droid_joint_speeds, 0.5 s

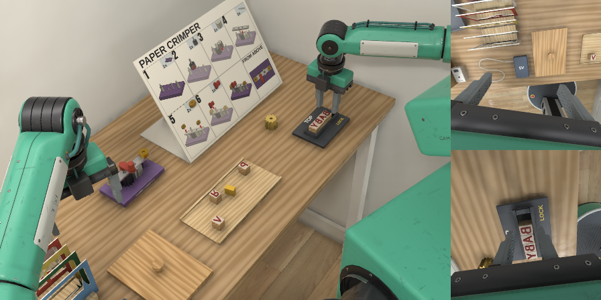R joints 84 46 -90 83 86 -85 110, 669 -317 66, 0 0 -100, -96 -29 0, 36. L joints 113 67 -93 106 -76 105 -140, 519 398 296, 0 0 -100, 0 -100 0, 110. Torso joints 581. Camera -141 503 1013, 62 -37 -70, -57 -82 -6

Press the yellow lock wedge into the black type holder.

[0.18, -0.11, -0.05, 0.10, 0.11, -0.09, 0.12, 0.67, 0.02, -0.01, 0.00, -0.01, 0.01, 0.01, 0.00, 0.00, -0.009]
